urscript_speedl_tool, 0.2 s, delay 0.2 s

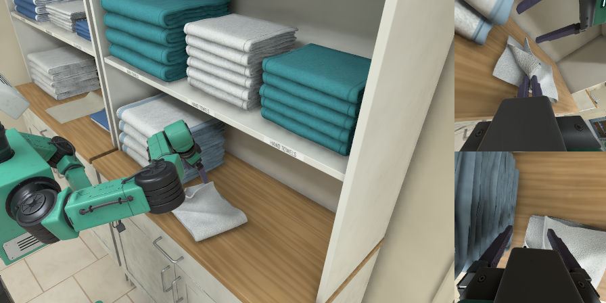R -101 720 968, 17 90 39, 69 18 -70, 76. L -180 774 869, 95 25 21, 33 -79 -52, 6. Camera 810, 0 55 84, 100 0 0

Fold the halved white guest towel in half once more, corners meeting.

speedl(in_tool([0.000, 0.000, 0.000, 0.00, 0.00, 0.00]), a=5) # right
rq_move(14) # right
speedl(in_tool([0.000, 0.023, 0.000, 0.00, 0.00, 0.00]), a=5) # left
rq_move(173) # left
